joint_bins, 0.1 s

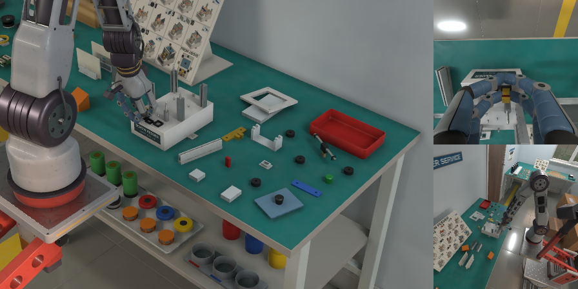R joints -11 18 146 -19 6 -60, 648 58 77, 17 0 -98, 0 100 0, 0, tips 18 -7 142, 18 3 140, -18 11 143, -18 -11 143. Torso joints 355. Base. Camera -389 -1053 1100, 62 51 -59, 64 -76 2

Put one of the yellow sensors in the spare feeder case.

128 128 128 128 128 128 0 128 117 134 128 142 137 128 143 138 128 114 138 128 128 128 128
